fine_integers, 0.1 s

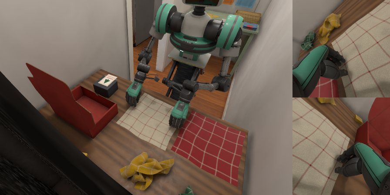R 525 -136 29, 1 -1 -100, 100 -1 1, 21, tips 14 28 127, 22 63 128, 3 65 128, -13 66 124, -31 69 112. L 534 123 30, 1 0 -100, -100 0 -1, 22, tips 15 -28 127, 23 -67 129, 3 -64 128, -13 -66 124, -31 -67 112. Base. Camera 1042 219 694, -63 -34 -70, -51 86 4
52517,-13569,2894,22227,22045,19,2094,1444,2818,12694,2187,6287,12847,331,6536,12778,-1345,6571,12425,-3054,6862,11237,53353,12263,3012,-22229,22153,-102,2215,1476,-2839,12693,2251,-6736,12876,328,-6371,12798,-1346,-6581,12440,-3082,-6731,11210,0,0,0

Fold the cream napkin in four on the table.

53040,-13504,2857,22226,22043,23,8123,1544,-282,12394,2087,9586,12547,441,9330,12601,-1271,9560,12155,-2879,9273,10843,53869,12228,2976,-22230,22152,-104,7993,1476,361,12393,2065,-9463,12579,438,-9186,12622,-1271,-9572,12241,-2882,-9532,10710,15,0,0
